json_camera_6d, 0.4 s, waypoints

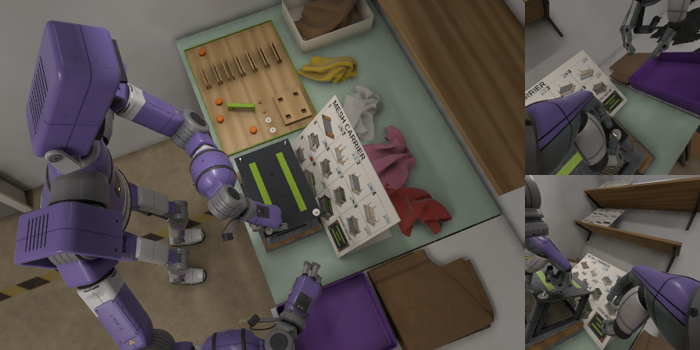R 110 264 1155, 14 -21 97, 52 -81 -26, 34, tips 15 23 124, 24 71 125, 6 71 125, -10 40 66. L 21 160 1268, 6 42 91, -100 4 4, 11, tips 17 -28 107, 18 -63 109, 6 -45 65, -10 -42 58. Base. Camera 1414, -5 -35 -94
{"right": {"position": [0.110, 0.264, 1.155], "rotation": [-0.841, -0.541, 0.004, 0.522, -0.813, -0.257], "gripper": 0.034, "thumb": [0.015, 0.023, 0.124], "index": [0.024, 0.071, 0.125], "middle": [0.006, 0.071, 0.125], "ring": [-0.010, 0.040, 0.066]}, "left": {"position": [0.021, 0.160, 1.268], "rotation": [0.021, 0.908, -0.418, -0.998, 0.044, 0.044], "gripper": 0.011, "thumb": [0.017, -0.028, 0.107], "index": [0.018, -0.063, 0.109], "middle": [0.006, -0.045, 0.065], "ring": [-0.010, -0.042, 0.058]}, "base": [0.000, 0.000, 0.000]}

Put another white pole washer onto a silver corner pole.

{"right": {"position": [0.110, 0.264, 1.155], "rotation": [-0.841, -0.541, 0.004, 0.522, -0.813, -0.257], "gripper": 0.034, "thumb": [0.015, 0.022, 0.124], "index": [0.024, 0.071, 0.125], "middle": [0.006, 0.071, 0.125], "ring": [-0.010, 0.040, 0.066]}, "left": {"position": [0.020, 0.132, 1.248], "rotation": [0.016, 0.908, -0.419, -0.998, 0.039, 0.046], "gripper": 0.017, "thumb": [0.017, -0.024, 0.107], "index": [0.017, -0.069, 0.107], "middle": [0.006, -0.044, 0.074], "ring": [-0.010, -0.040, 0.065]}, "base": [0.000, 0.000, 0.000]}
